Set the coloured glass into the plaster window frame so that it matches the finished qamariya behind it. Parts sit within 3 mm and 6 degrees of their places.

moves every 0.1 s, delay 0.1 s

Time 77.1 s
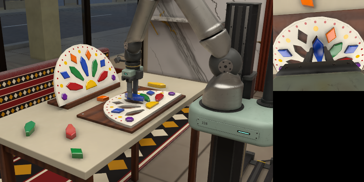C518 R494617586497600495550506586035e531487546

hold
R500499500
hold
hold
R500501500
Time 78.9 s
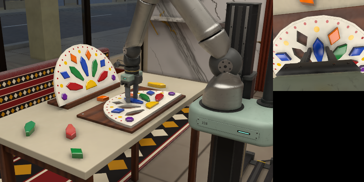C518 R493621586497600495551506586044e528489548

R499492501
R495488502500499500500
R490486504500499500508
R480487510500498500500
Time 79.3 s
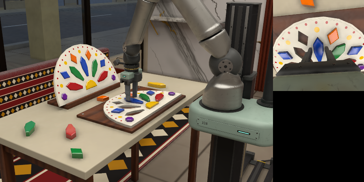C518 R492617586497600495550506586044e530487546

R470490515500497500500
R461496519500496500500
R457500520500495500500
R457504521500495500500
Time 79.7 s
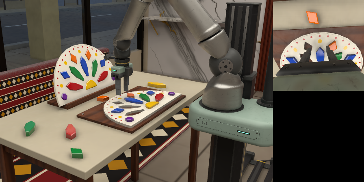C518 R478614593498600495545506589052e523493548

R459506520500496500500
R467509515500497501500
R476512511501497501500
R486510507
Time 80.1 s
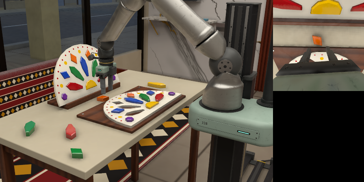C518 R462617600498600494540506591052e514503553

R494507503
R499503500
R499501500
hold
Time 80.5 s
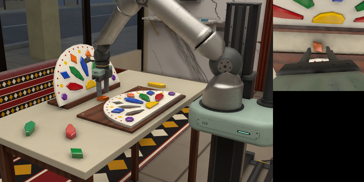C518 R459620601498600495539505592052e512505554

R500500500
hold
R500504499500498500500
R500508499500496500500
R500510500
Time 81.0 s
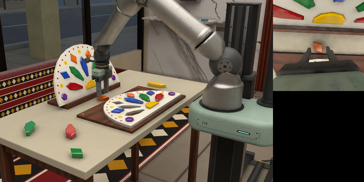C518 R459621601498600495537505593052e512506554

R499509500500499500500
R499506499
R500503500
R500501500
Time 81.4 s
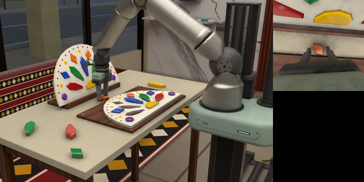C518 R459624601498600495536505593052e511508555

hold
R500500500500500500471
hold
hold
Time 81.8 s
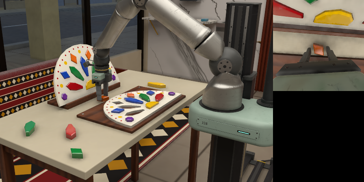C518 R459624601498600495536505593032e511508555

hold
R500498500
R500490500
R501481499
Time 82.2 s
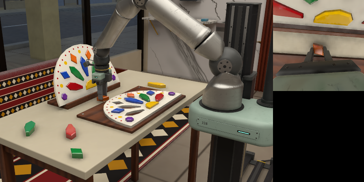C518 R459623601498600495536505593032e512507555

R503476497
R504477495
R503486496
hold
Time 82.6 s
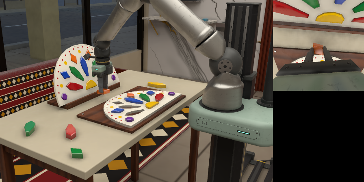C518 R460614599498600495536505593032e515501552

hold
hold
hold
R502498498500501500500
R505497494500504500500
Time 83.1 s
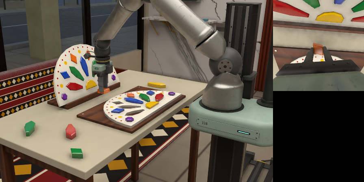C518 R461614599498600495536505593032e516501552

R512495486500509500500
R520495477500515500500
R527497470500520500500
R530501467500522500500e512483474
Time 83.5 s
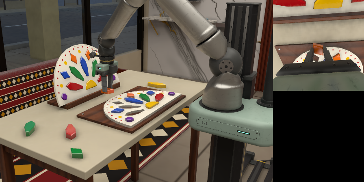C518 R468612591496600496555505583032e520494544

R526507470499519500500
R520512477499514499500
R512512488500508499500
R505509495500504500500
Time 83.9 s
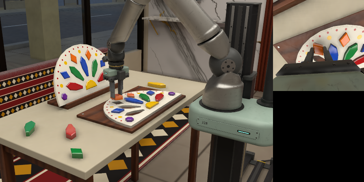C518 R477616582496600496572505569032e522491538

R501505499
hold
hold
R500501500
R500503500
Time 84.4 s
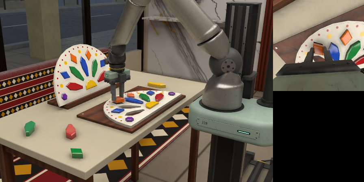C518 R477618582496600496573506568032e522492539

R500506500
R500507500
R500508500
R500507500
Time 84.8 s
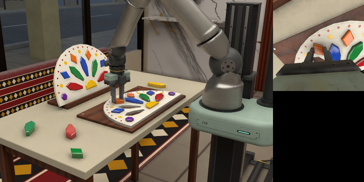C518 R477621582496600496573506568032e520493539

R500504500
hold
hold
R500501500500499500515
R500501500500499500509
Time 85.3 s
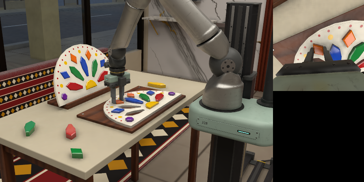C518 R477621582496600496573506568032e519494540

R500501500500500500500
hold
R500498500
R500494500
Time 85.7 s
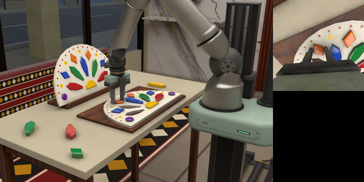C518 R477622582496600496573506568041e519494540

R498489499
R494485496500501500500
R486485489500503500515
R476487481500505500500
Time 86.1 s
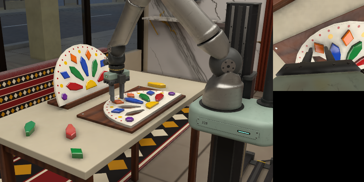C518 R475616580496600496574506567041e521492536

R467492476500507500500
R461497471500508500500
R458500469500508500500
R458501468500508500500
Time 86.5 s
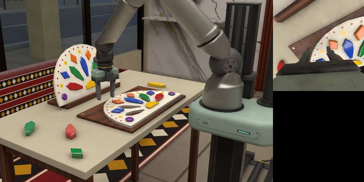C518 R460613569495600497580506559056e516496527

R457501468500508500500
R457501468500508500500
R457502469500509500500
R457501470500509501500
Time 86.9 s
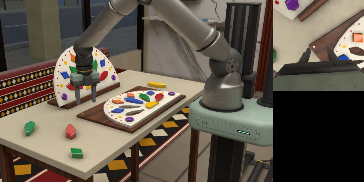C518 R441614556496600498587505548056e509506518

R458501469500508501500
R459500469499508501500
R459500468499508500500
R458500469500508500500
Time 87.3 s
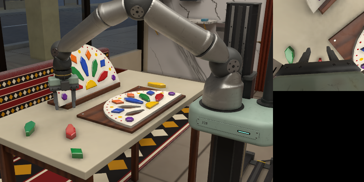C518 R423614543495600498593505536056e502518513

R458502469500508501500
R458504470500508501500
R464508474500507501500
R472512480500506501500
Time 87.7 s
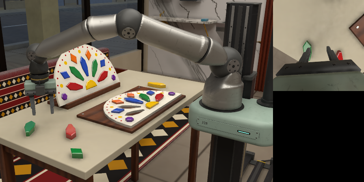C518 R405615530495600499597505525056e494536512

R481511487
R490509494499501500500
R497506499
R499502500
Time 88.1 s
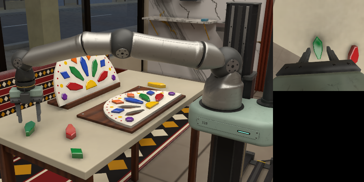C518 R398620525495600499598505520056e491546515

R499500499500500501500
hold
R500500500
hold
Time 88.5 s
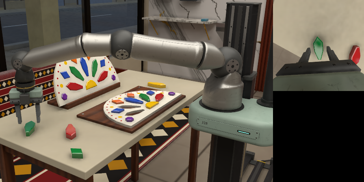C518 R398620525494600499598506520056e491546515

R500502500
R500506500
R500509501
R500510501
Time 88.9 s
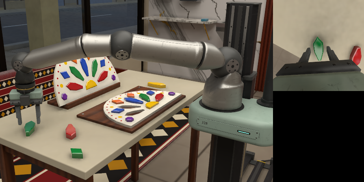C518 R398622525494600499598506520056e491547515

R500508500
hold
R499501500
R499500500500500500471
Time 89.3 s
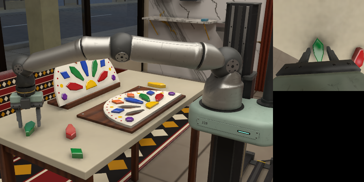C518 R398624525494600499598506520056e490548515

R500500500
hold
hold
R500498500
R500490500
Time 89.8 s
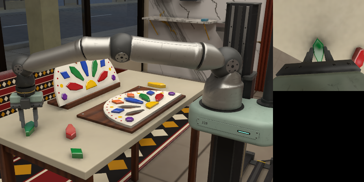C518 R398624525494600499598506520035e490548515

R501480500
R504476501
R506478503
R505486502
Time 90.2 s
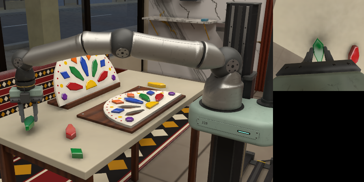C518 R399616525494600499598506520035e492541514

R502494501
hold
hold
R503499502500499500500
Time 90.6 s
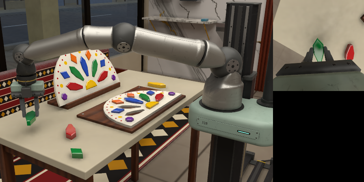C518 R400614526494600499598506520035e492540514

R508498504500496500500
R519495509500491500500
R531495515500485500500
R543495522500480500500e522454492
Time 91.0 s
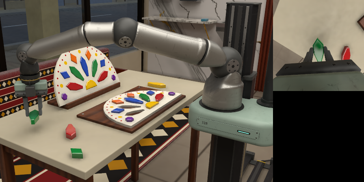C518 R406613528494600498595506530035e497528511

R551496528500476499500
R555497529500474499500
R556499530500474499500
R557500528500474499500
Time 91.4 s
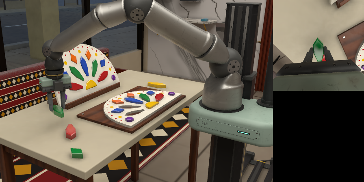C518 R428612539495600496578506563035e508508514

R557500528501474500500
R557499528501474500500
R556499528500474499500
R555499528500474499500
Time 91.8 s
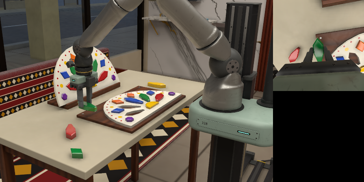C518 R453612549496600495547506588035e520493523

R555500528500474499500
R554502528500474499500
R551505528500476499500
R542508522500481500500
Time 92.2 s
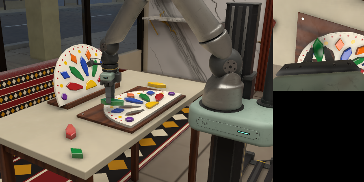C518 R478613560499600494509506599035e531485534

R531511515500485500500
R518510509500491499500
R507507504
hold
